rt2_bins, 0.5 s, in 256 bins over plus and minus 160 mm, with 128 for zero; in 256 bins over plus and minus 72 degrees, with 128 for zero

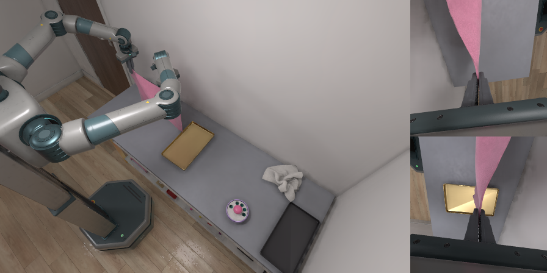R 682 -191 348, 0 -18 -98, 100 0 0, 3. L 684 204 349, 0 17 -99, -100 0 0, 4. Base. Camera 106 -914 1283, 42 37 -83, 64 -77 -1

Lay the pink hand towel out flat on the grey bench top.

0 128 128 128 128 128 128 254 128 128 128 128 128 128 244 130 175 128
